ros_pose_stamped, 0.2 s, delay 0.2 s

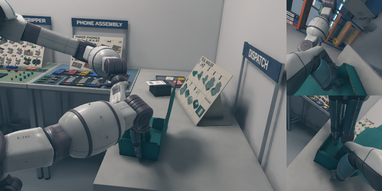R 728 -109 877, 5 -1 -100, 27 96 0, 25, tips 21 36 153, 30 80 155, 6 81 154. L 675 -70 970, 44 -18 -88, 12 98 -14, 0, tips 29 -54 100, 26 -60 154, 8 -54 93. Base. Camera 705 -994 1447, 2 93 -36, 100 -1 4
right_pose: {position: {x: 0.7282, y: -0.1089, z: 0.8774}, orientation: {x: 0.135, y: 0.991, z: -0.004, w: 0.026}}
right_gripper: {position: 0.0247}
right_thumb: {thumb_x: 0.0213, thumb_y: 0.0356, thumb_z: 0.1530}
right_index: {index_x: 0.0302, index_y: 0.0803, index_z: 0.1547}
right_middle: {middle_x: 0.0059, middle_y: 0.0809, middle_z: 0.1541}
left_pose: {position: {x: 0.6754, y: -0.0700, z: 0.9697}, orientation: {x: 0.040, y: 0.969, z: -0.081, w: 0.229}}
left_gripper: {position: 0.0000}
left_thumb: {thumb_x: 0.0295, thumb_y: -0.0541, thumb_z: 0.1000}
left_index: {index_x: 0.0257, index_y: -0.0604, index_z: 0.1538}
left_middle: {middle_x: 0.0083, middle_y: -0.0539, middle_z: 0.0931}
base: {forward: 0.0000, left: 0.0000, turn_left: 0.000}

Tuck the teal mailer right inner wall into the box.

right_pose: {position: {x: 0.7275, y: -0.1086, z: 0.8747}, orientation: {x: 0.135, y: 0.991, z: -0.004, w: 0.025}}
right_gripper: {position: 0.0157}
right_thumb: {thumb_x: 0.0215, thumb_y: 0.0416, thumb_z: 0.1520}
right_index: {index_x: 0.0302, index_y: 0.0766, index_z: 0.1536}
right_middle: {middle_x: 0.0059, middle_y: 0.0789, middle_z: 0.1541}
left_pose: {position: {x: 0.6815, y: -0.0485, z: 0.9795}, orientation: {x: 0.041, y: 0.970, z: -0.081, w: 0.227}}
left_thumb: {thumb_x: 0.0301, thumb_y: -0.0546, thumb_z: 0.0993}
left_index: {index_x: 0.0257, index_y: -0.0594, index_z: 0.1538}
left_middle: {middle_x: 0.0084, middle_y: -0.0539, middle_z: 0.0929}
base: {forward: 0.0000, left: 0.0001, turn_left: 0.000}
